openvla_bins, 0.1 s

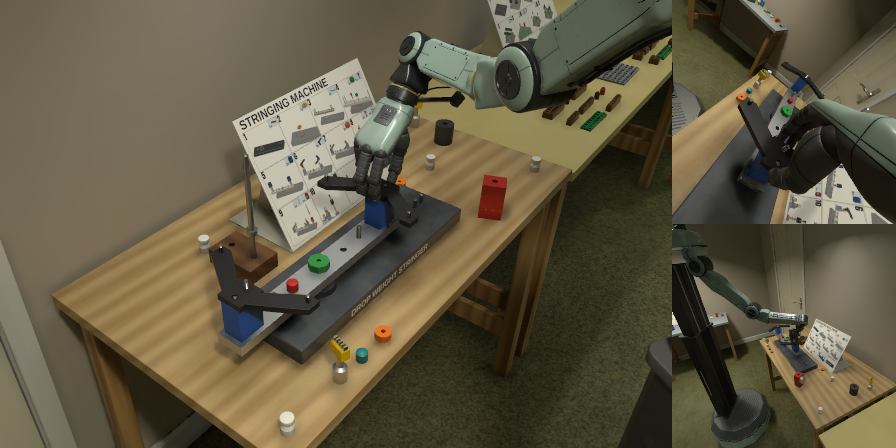R 91 -79 1328, -4 80 60, -63 44 -64, 48, tips 20 23 149, 31 90 150, 9 90 150, -13 52 67. Base. Camera 895, 1 -81 -59

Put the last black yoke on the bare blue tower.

128 128 128 128 128 128 76 127 112 132 129 136 129 129 136 130 128 128 128 128 128 128
